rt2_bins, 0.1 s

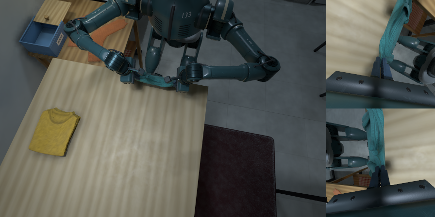R 383 -100 122, -29 25 -93, 95 22 -24, 4. L 364 95 121, -17 -29 -94, -94 -23 25, 5. Base. Camera 774 118 884, -33 -6 -94, -28 96 4

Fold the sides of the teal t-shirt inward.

0 138 129 123 128 128 128 255 138 129 123 128 128 128 245 128 128 128
